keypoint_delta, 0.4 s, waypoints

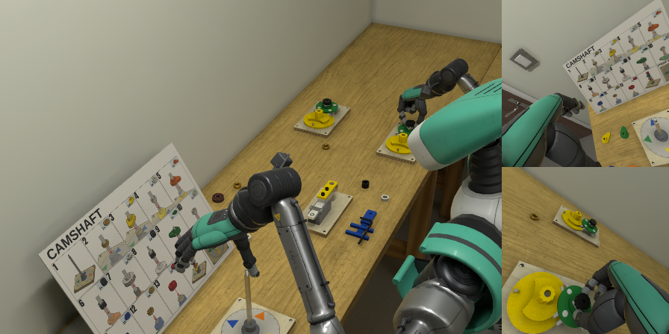R 423 999 1625, 0 100 1, -70 -1 72, 16, tips 14 25 124, 15 67 126, 7 45 70, -10 42 62, -22 41 55. L -85 756 797, 0 100 0, 95 0 -32, 96, tips 15 12 123, 21 -106 124, 4 -106 125, -13 -107 122, -28 -104 102. Base. Camera 1059, -3 57 82, 100 4 0

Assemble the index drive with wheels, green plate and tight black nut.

R500500500495499505505500494t484506500i517494500m500500499r500500500l500500499 L500500500 B500500500
